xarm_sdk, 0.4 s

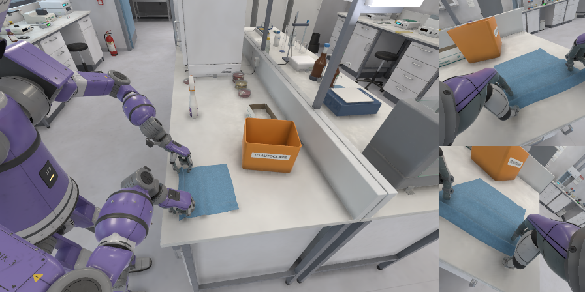R 402 -45 15, -2 0 -100, 100 0 -2, 28, tips 15 18 124, 15 78 125, 6 44 74, -10 40 66. L 402 145 14, -2 -34 -94, -100 0 2, 12, tips 16 -30 122, 16 -72 124, 6 -44 72, -10 -40 64. Camera 474 -427 673, 11 73 -68, 99 -13 2
right.set_servo_cartesian([401.7, -45.2, 15.1, -179.1, 0.0, 90.0])
right.set_gripper_position(244)
right.move_thumb(14.8, 18.2, 124.2)
right.move_index(14.9, 77.8, 125.0)
right.move_middle(6.3, 43.7, 74.1)
right.move_ring(-9.8, 40.4, 66.3)
left.set_servo_cartesian([401.7, 145.2, 14.1, 179.0, -20.1, -89.9])
left.set_gripper_position(109)
left.move_thumb(16.0, -30.3, 122.5)
left.move_index(15.6, -71.6, 124.3)
left.move_middle(6.1, -43.6, 71.5)
left.move_ring(-9.9, -40.2, 63.7)

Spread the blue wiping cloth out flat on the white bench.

right.set_servo_cartesian([395.3, -46.0, 14.4, -179.0, 0.0, 90.0])
right.set_gripper_position(224)
right.move_thumb(14.9, 18.1, 124.8)
right.move_index(14.9, 72.8, 126.0)
right.move_middle(6.3, 43.9, 74.2)
right.move_ring(-9.8, 40.8, 65.6)
left.set_servo_cartesian([394.9, 144.8, 13.4, 178.8, -20.0, -89.9])
left.set_gripper_position(130)
left.move_thumb(15.0, -28.3, 123.5)
left.move_index(14.8, -72.6, 125.5)
left.move_middle(6.1, -43.6, 67.8)
left.move_ring(-10.0, -40.6, 61.6)
